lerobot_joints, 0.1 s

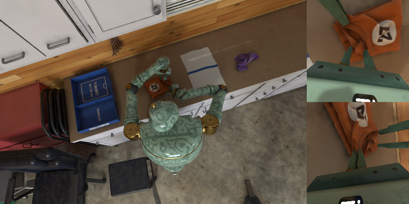R joints 78 34 -75 140 71 -104 24, 440 -34 48, 58 39 -72, 74 12 66, 4. L joints 95 5 -70 74 139 -143 -67, 525 7 74, -10 3 -99, 17 98 1, 33. Torso joints 252. Base. Camera -69 7 1246, 32 8 -94, -7 -99 -11
{"right_j1.pos": 77.8, "right_j2.pos": 34.1, "right_j3.pos": -74.8, "right_j4.pos": 139.6, "right_j5.pos": 70.7, "right_j6.pos": -104.5, "right_j7.pos": 24.3, "right_grip.pos": 4, "left_j1.pos": 95.3, "left_j2.pos": 5.2, "left_j3.pos": -70.2, "left_j4.pos": 73.7, "left_j5.pos": 138.8, "left_j6.pos": -142.6, "left_j7.pos": -67.0, "left_grip.pos": 30, "t1.pos": 251.5, "forward.pos": 0.0, "left.pos": 0.0, "turn_left.pos": 0.0}

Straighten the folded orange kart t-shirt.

{"right_j1.pos": 77.8, "right_j2.pos": 34.0, "right_j3.pos": -74.8, "right_j4.pos": 139.6, "right_j5.pos": 70.7, "right_j6.pos": -104.5, "right_j7.pos": 24.3, "right_grip.pos": 6, "left_j1.pos": 94.1, "left_j2.pos": 5.4, "left_j3.pos": -69.9, "left_j4.pos": 74.2, "left_j5.pos": 137.5, "left_j6.pos": -142.2, "left_j7.pos": -67.3, "left_grip.pos": 30, "t1.pos": 251.5, "forward.pos": 0.0, "left.pos": 0.0, "turn_left.pos": 0.0}
